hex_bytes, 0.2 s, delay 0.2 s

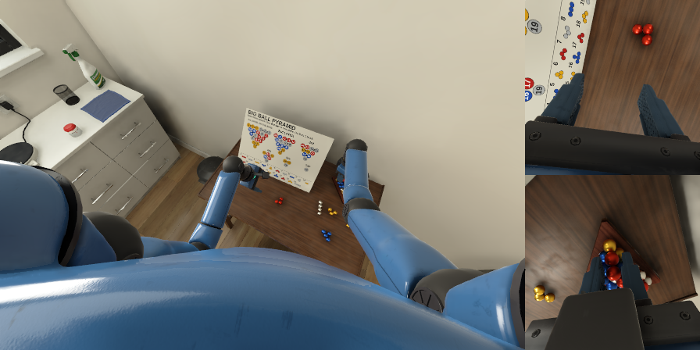R 395 844 438, 9 99 -7, 75 -2 66, 24. L -5 784 383, 44 88 15, -36 32 -88, 68. Base. Head 9 62. Camera 903, 0 88 47, 100 0 0

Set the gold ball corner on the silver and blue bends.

7FC8027D5800800800BDA80080080080080080046E800800800800800
